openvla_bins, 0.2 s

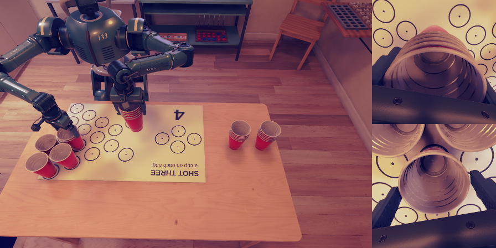R -566 37 1005, -1 59 81, -93 -29 20, 101. L -222 -51 870, -1 58 81, -100 0 -1, 91. Base. Camera 975, 1 -58 -81

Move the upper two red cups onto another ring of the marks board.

128 127 126 128 128 128 233 128 128 128 128 128 128 205 128 128 128
